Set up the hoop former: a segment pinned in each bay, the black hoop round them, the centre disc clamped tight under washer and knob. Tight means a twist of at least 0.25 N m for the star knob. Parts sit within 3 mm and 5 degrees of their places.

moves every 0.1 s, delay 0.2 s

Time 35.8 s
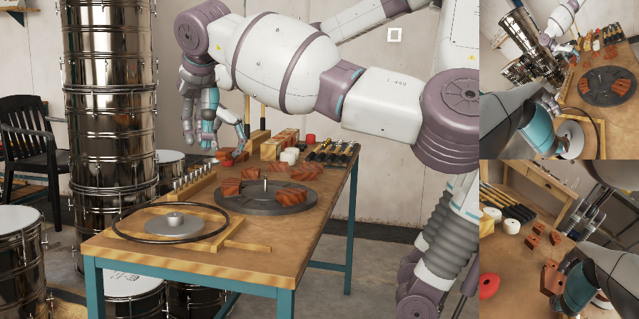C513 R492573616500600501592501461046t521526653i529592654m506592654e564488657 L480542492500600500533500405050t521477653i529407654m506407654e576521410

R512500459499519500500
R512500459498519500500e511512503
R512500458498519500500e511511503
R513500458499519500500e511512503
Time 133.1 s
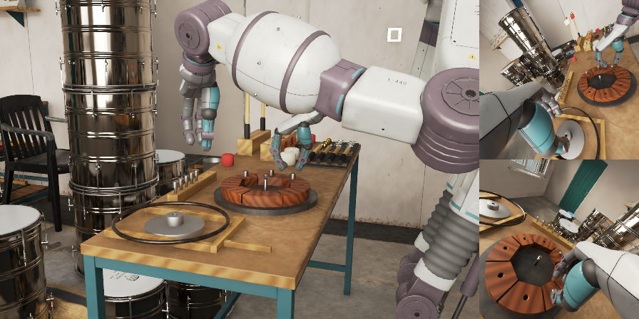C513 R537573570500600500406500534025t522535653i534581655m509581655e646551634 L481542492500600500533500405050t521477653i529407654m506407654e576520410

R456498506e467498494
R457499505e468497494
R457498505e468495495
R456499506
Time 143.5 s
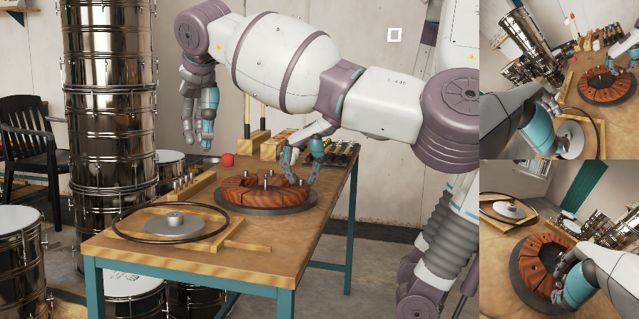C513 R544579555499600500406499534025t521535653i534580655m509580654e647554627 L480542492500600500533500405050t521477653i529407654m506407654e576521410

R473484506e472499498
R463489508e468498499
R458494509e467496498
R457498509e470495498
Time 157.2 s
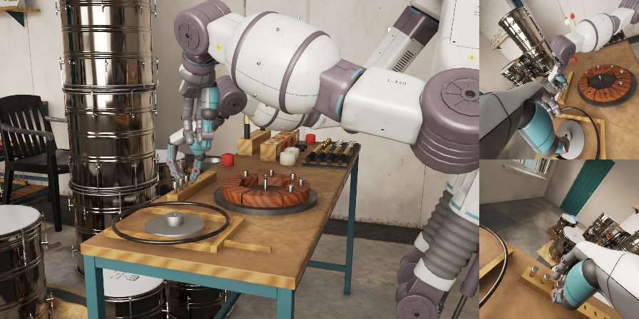C513 R465580563500600500406500534017t522539653i534576655m509576655e589540613 L480542492500600500533500405050t521477653i529407654m506407654e576521410

Rt500503500i500494500m500495500
Rt500504500i500494500m500495500
Rt500501499i500498499m500499499
R500501500t500507498i499498498m500498498
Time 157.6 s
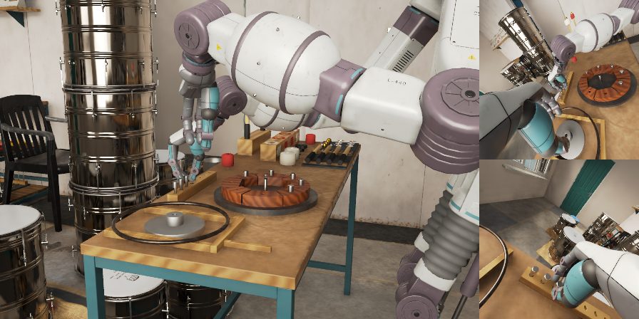C513 R465580563500600500406500534008t522542653i534570655m509571655e589540613 L480542492500600500533500405050t521477653i529407654m506407654e576521410

Rt501512496i498496498m500495497
Rt501514496i498495498
Ri499494498m499493497
R500499500i499493498
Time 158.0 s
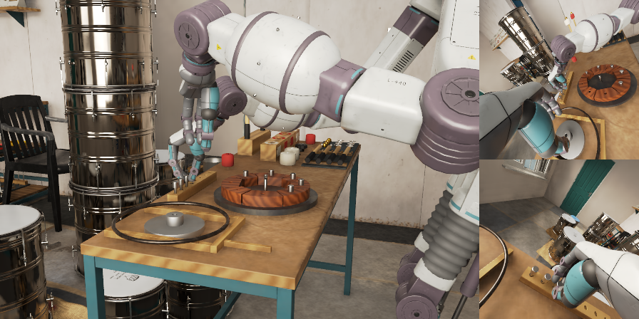C513 R465580563500600500406500534005t522543653i534568654m509570654e589540613 L480542492500600500533500405050t521477653i529407654m506407654e576521410

R500496500
R500493500
R500490500
R500488500
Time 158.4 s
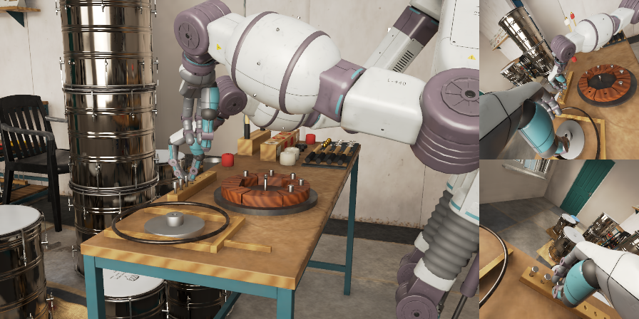C513 R465579563500600500406500534004t522544652i534567654m508570654e589540613 L480542492500600500533500405050t521477653i529407654m506407654e576521410

R500486500
R502483499e496496504
R505479497
R513478492
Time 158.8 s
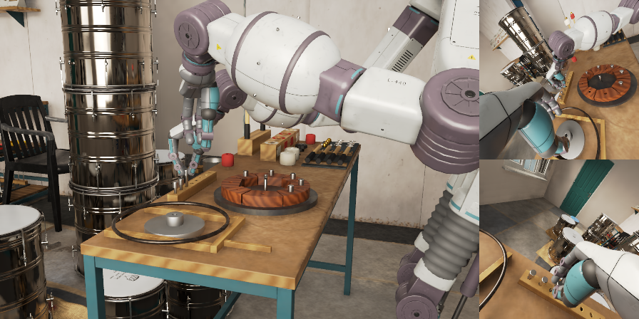C513 R465575563500600500406500534004t522544652i534567655m508570654e588540613 L480542492500600500533500405050t521477653i529407654m506407654e576521410

R524482486
R531487482
R534491480
R535496479e515509497
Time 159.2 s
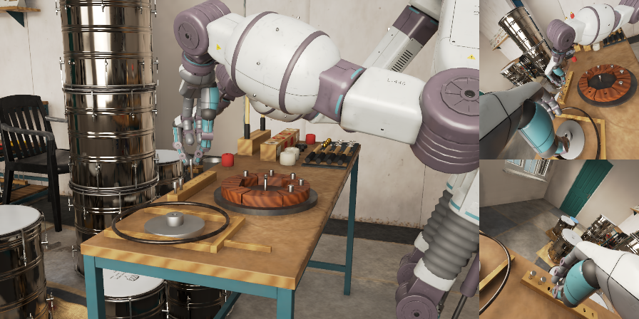C513 R470567560500600500406500534004t522544652i534567655m508570654e589540614 L480542492500600500533500405050t521477653i529407654m506407654e576521410

R535499479
R534500480
R535500479
R536499479
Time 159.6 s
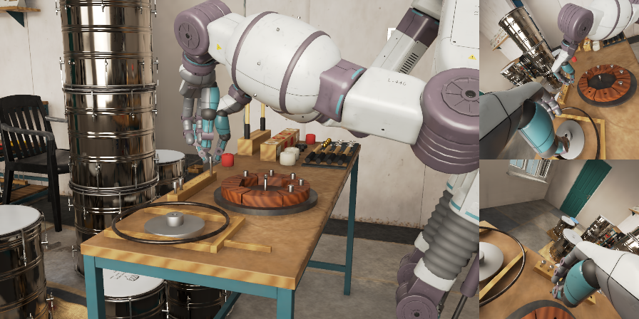C513 R484564552499600500406499534003t522544652i534567655m508570654e596544613 L480542492500600500533500405050t521477653i529407654m506407654e576521410

R536500479e516508494
R535501480e515508495
R535501480e516508494
R532503482e516508493
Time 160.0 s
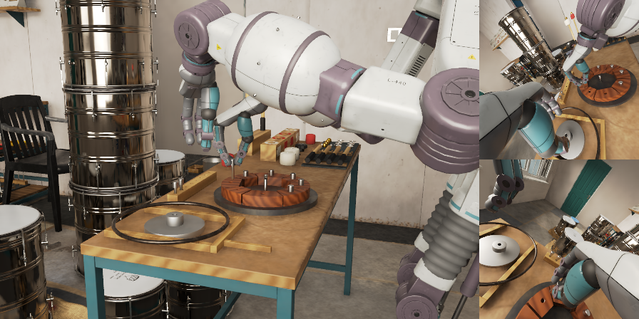C513 R499564543499600500406499534003t522544652i534567655m508570654e603548610 L480542492500600500533500405050t521477653i529407654m506407654e576521410

R527506485e515506494
R521509488
R515509491
R509506494
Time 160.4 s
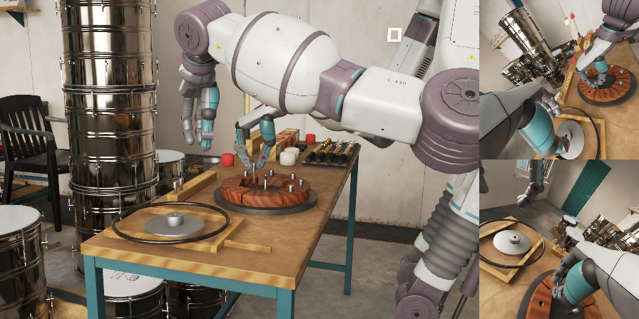C513 R512565536499600500406500534003t522544652i534567655m508570654e610552607 L480542492500600500533500405050t521477653i529407654m506407654e576521410

hold
R500501500
hold
hold
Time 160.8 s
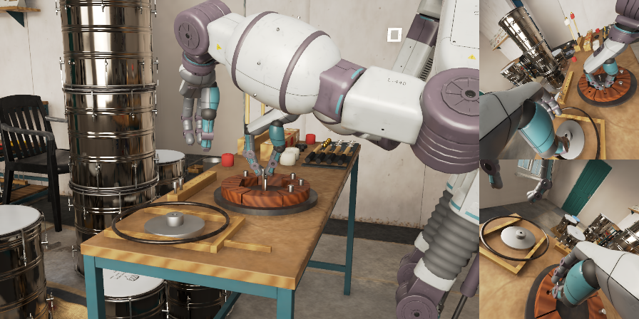C513 R516568533500600500406500534003t522544652i534567655m508570654e613553606 L480542492500600500533500405050t521477653i529407654m506407654e576521410

hold
R500501499
R500503498
R500505499
R500505500
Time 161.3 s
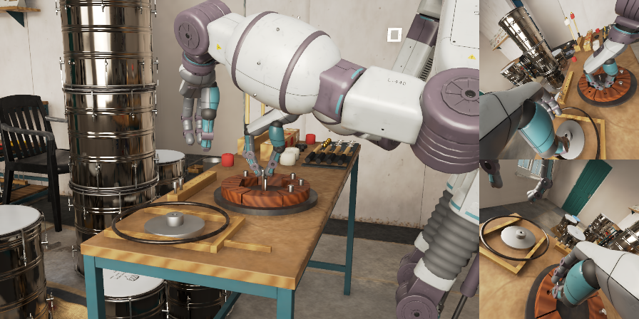C513 R516568533500600500406500534003t522544652i534567655m508570654e613553606 L480542492500600500533500405050t521477653i529407654m506407654e576521410

R500505500
R500506500
R500508500
R500510500
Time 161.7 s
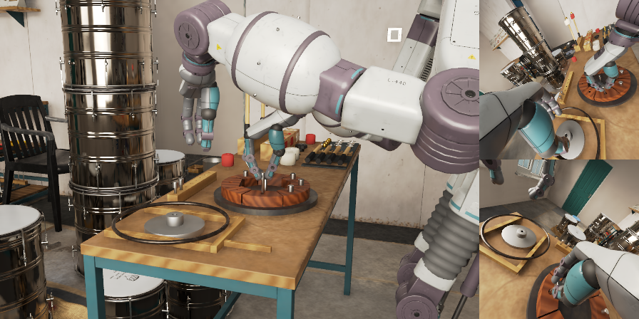C513 R516570533500600500406500534003t522544652i534567655m508570654e614553606 L480542492500600500533500405050t521477653i529407654m506407654e576521410

R500510500
R500511500
R500510500e501500504
R500508500
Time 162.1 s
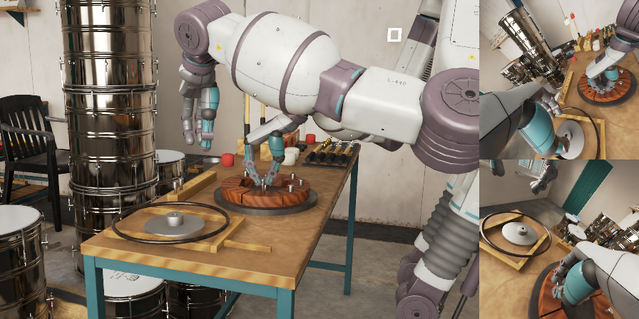C513 R516574533500600500406500534003t522544652i534567655m508570654e615554606 L480542492500600500533500405050t521477653i529407654m506407654e576521410

R499505500
R500505500
R500505500
R500504500
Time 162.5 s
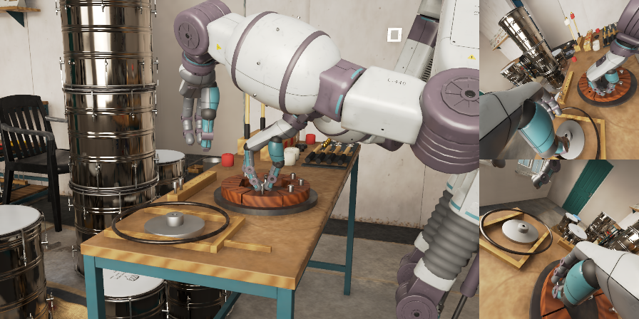C513 R516577533500600500406500534003t522544652i534567655m508570654e616554607 L480542492500600500533500405050t521477653i529407654m506407654e576521410

R500503500
hold
hold
hold
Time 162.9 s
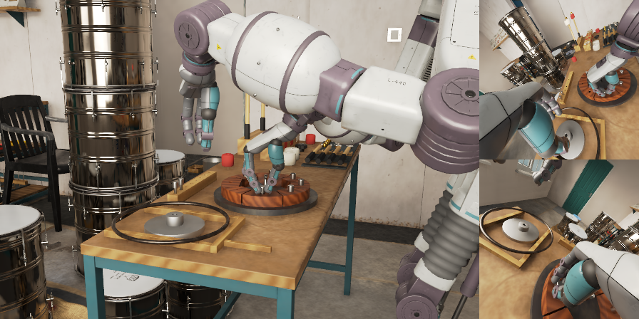C513 R516579533500600500406500534003t522544652i534567655m508570654e617554607 L480542492500600500533500405050t521477653i529407654m506407654e576521410

Rt500506499i499497499m500497499
Rt500499500i500499500m500499500
Ri500501500m500501500
hold
Rt500500499i500502500m500501500
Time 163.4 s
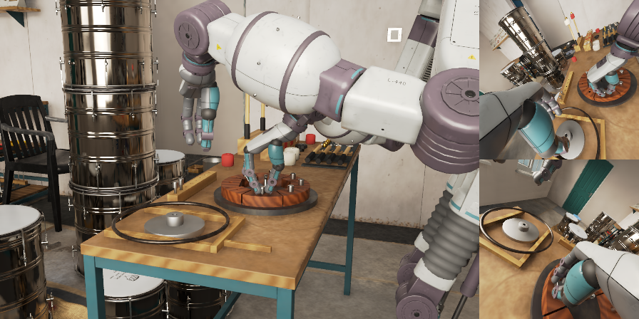C513 R516579533500600500406500534005t522543653i534567655m508570655e617554607 L480542492500600500533500405050t521477653i529407654m506407654e576521410

Rt500499500m500501500
Rt500495500i500506500m500506500
Rt500490500i501513499m500511499
Rt500492501i500511500m500509500
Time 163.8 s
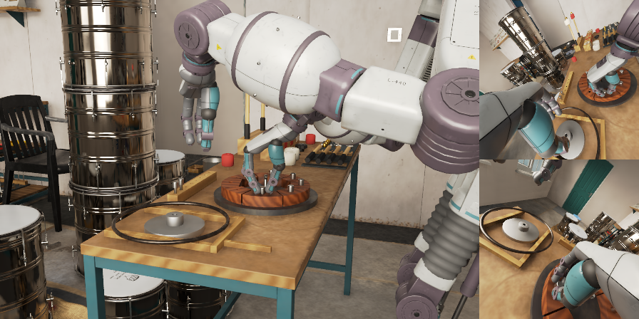C513 R516579533500600500406500534009t522542653i534569655m508572655e617554607 L480542492500600500533500405050t521477653i529407654m506407654e576521410

Rt500496500m500504500
Rt500501500i499501500
hold
R500496500
R500491500
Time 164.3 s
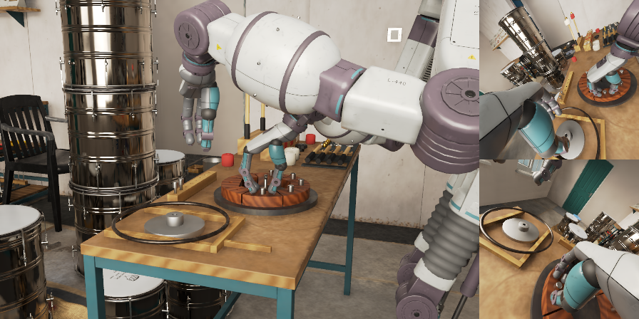C513 R516579533500600500406500534026t521534653i534580654m508581654e617554607 L480542492500600500533500405050t521477653i529407654m506407654e576521410

R497485501
R491480504500499500500m501500500
R481481508500498500500
R470488512500498500500e477491506
